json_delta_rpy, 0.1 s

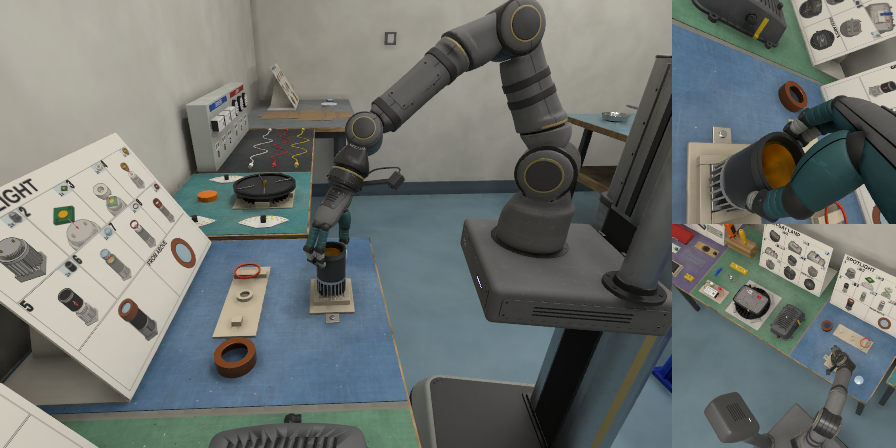R 458 186 916, 0 0 -100, 54 84 0, 47, tips 13 10 105, 18 69 105, 4 69 105. Base. Camera 377 730 1256, 12 -88 -45, -99 -13 0

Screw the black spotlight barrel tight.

{"arm": {"position": {"x": -0.1, "y": 0.4, "z": -0.1}, "rotation": {"roll": 0.2, "pitch": 0.1, "yaw": -5.8}, "grip": 0.39}}
